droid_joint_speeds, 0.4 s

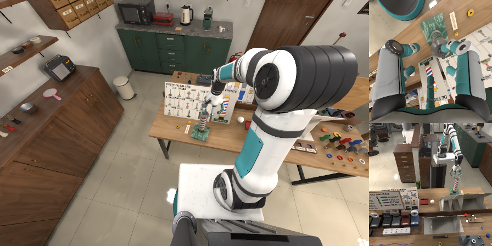R joints -4 15 115 0 50 9, 520 36 319, -1 0 -100, 100 -8 -1, 80, tips 0 -48 147, 46 -15 147, 28 39 146, -28 39 146, -46 -15 147. Torso joints 804. Base. Camera 12 190 937, 54 2 -84, 3 -100 0

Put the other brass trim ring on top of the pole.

[0.50, -0.16, 0.24, 0.00, -0.07, 0.07, 0.49, 0.000, 0.000, 0.000, 0.000, 0.000, 0.000, 0.000, 0.000, 0.000, 0.000, 0.000, 0.000, 0.000, 0.000, 0.000, 0.000, 0.000, 0.000, 0.000]
